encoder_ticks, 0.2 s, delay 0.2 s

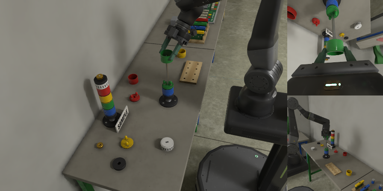R joints 17 15 99 49 64 83, 465 -14 296, 37 59 -72, -85 53 0, 57. Torso joints 520. Base. Camera 200 856 911, 31 -66 -69, -94 -34 -10
2244,2213,3170,2600,2771,2996,57,520,0,0,2048

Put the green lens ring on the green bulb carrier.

2252,2306,3222,2664,2685,2860,47,520,0,0,2048
